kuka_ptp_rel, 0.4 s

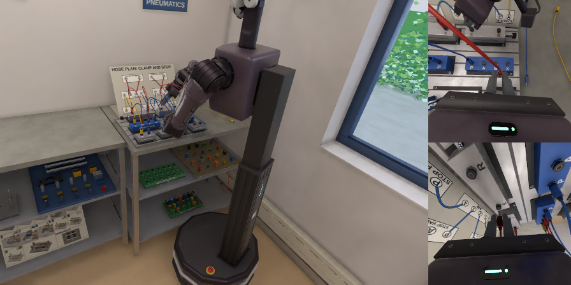R joints 37 31 -33 85 -67 -29 52, 593 -110 945, 37 44 -82, -77 64 0, 13. L joints 27 1 -57 105 -66 -87 104, 402 -135 976, 53 -23 -82, -40 -92 0, 11. Torso joints 813. Base. Camera -458 1032 1612, 43 -75 -51, -82 -56 14

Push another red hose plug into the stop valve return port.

R: PTP_REL {A1 -0.39, A2 -0.17, A3 -0.42, A4 -1.27, A5 1.44, A6 0.35, A7 -1.64}
R: GRIP(0.0)
L: GRIP(0.0)
